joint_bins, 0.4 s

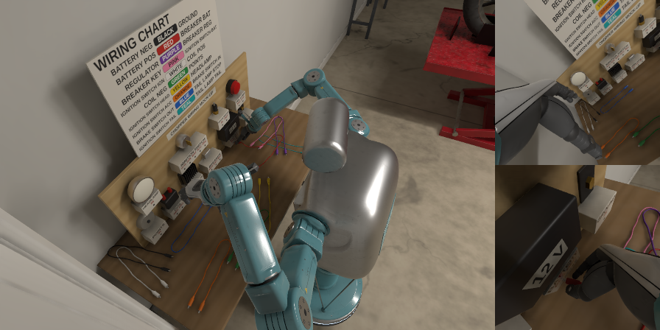R joints 113 45 -123 101 -113 50 -16, 611 -216 864, 42 61 -67, 21 -78 -59, 7, tips 15 31 124, 15 61 126, 6 43 74. L joints 33 124 32 107 125 -92 32, 329 341 1283, 0 0 -100, -100 0 0, 96, tips 15 12 123, 21 -106 124, 4 -106 125. Torso joints 234. Base. Camera 13 601 1927, 35 -52 -78, -87 -49 -6

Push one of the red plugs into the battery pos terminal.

128 128 128 128 128 128 128 0 128 131 128 129 122 128 128 128 128 128 128 128 128 128 128 128 255 128 128 128 128 128 128 128 128 128 128 128 128 128
